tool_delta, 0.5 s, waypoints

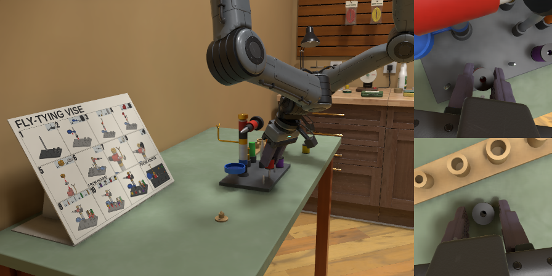R 247 392 1466, -39 88 27, 58 0 81, 42. L 174 354 1137, -27 88 38, 81 0 59, 26. Base. Camera 424, -1 24 97, 100 3 0

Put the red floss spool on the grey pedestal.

L499500503500500500495 B500500500
